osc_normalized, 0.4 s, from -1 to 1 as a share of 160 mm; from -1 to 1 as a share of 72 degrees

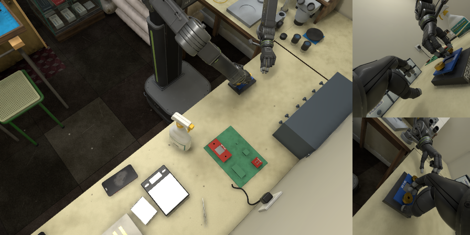R 480 -26 870, 0 0 -100, 7 100 0, 36, tips 13 15 104, 20 63 105, 6 63 105, -8 33 55, -18 33 50. L 516 115 878, 49 -51 -71, -49 51 -71, 38, tips 13 -14 105, 20 -65 105, 5 -64 105, -8 -34 55, -18 -33 50. Base. Camera 783 -713 1903, -32 29 -90, 67 75 0

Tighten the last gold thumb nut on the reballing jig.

[0.004, 0.012, -0.001, 0.004, 0.000, 0.509, 0.10, 0.000, 0.000, 0.000, 0.000, 0.000, 0.000, 0.000, 0.000, 0.000, 0.000, 0.000, 0.000, 0.000, 0.000, 0.000, 0.000, 0.000, 0.000, 0.000, 0.000, 0.000, 0.05, 0.000, 0.000, 0.000, 0.000, 0.000, 0.000, 0.000, 0.000, 0.000, 0.000, 0.000, 0.000, 0.000, 0.000, 0.000, 0.000, 0.000, 0.000]
